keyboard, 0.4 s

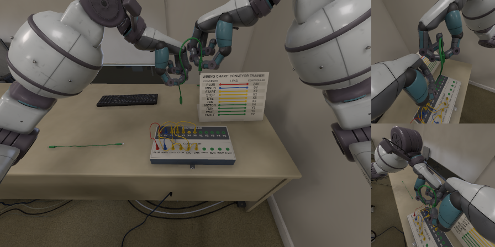R 42 162 388, -29 94 -19, -65 -5 76, 0, tips 24 43 132, 27 69 135, 9 55 79. L -21 222 400, 24 94 -23, -69 0 -73, 0, tips 24 -49 134, 28 -65 136, 9 -56 79. Base. Head 0 45. Camera 628, 0 71 71, 100 0 0

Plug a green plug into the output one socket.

R> a8 r30 L> d12 f13 s1 k1 l2
